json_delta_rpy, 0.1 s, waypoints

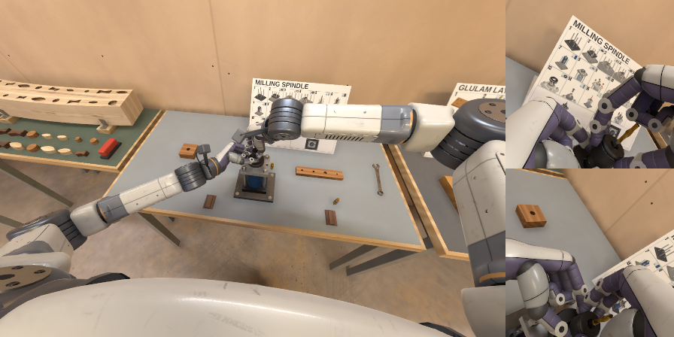R 528 53 215, 0 1 -100, 85 52 1, 20, tips 15 31 123, 23 65 125, 4 66 126, -10 43 56, -22 42 51. L 534 59 186, 18 -94 -29, -98 -20 1, 7, tips 15 -29 125, 17 -57 125, 7 -45 62, -10 -43 56, -22 -42 51. Camera 123 12 650, 61 8 -79, 13 -99 0

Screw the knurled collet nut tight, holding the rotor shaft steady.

{"right": {"position": {"x": -0.8, "y": -4.5, "z": -0.5}, "rotation": {"roll": -0.5, "pitch": -0.1, "yaw": -3.7}, "grip": 0.06, "thumb": {"thumb_x": 7.2, "thumb_y": 26.8, "thumb_z": -10.9}, "index": {"index_x": -1.4, "index_y": -16.1, "index_z": -5.3}, "middle": {"middle_x": 1.3, "middle_y": -23.2, "middle_z": -10.9}, "ring": {"ring_x": -0.2, "ring_y": 0.3, "ring_z": -0.3}, "little": {"little_x": 0.7, "little_y": -1.0, "little_z": 0.8}}, "left": {"position": {"x": 4.3, "y": -0.3, "z": -0.2}, "rotation": {"roll": 0.8, "pitch": -0.1, "yaw": 0.6}, "grip": 0.00, "thumb": {"thumb_x": 5.4, "thumb_y": -37.0, "thumb_z": -16.3}, "index": {"index_x": 4.9, "index_y": 28.4, "index_z": -15.2}, "middle": {"middle_x": 0.0, "middle_y": -0.1, "middle_z": 0.0}, "ring": {"ring_x": -0.1, "ring_y": -0.2, "ring_z": -0.1}, "little": {"little_x": 0.6, "little_y": 0.6, "little_z": 0.1}}}
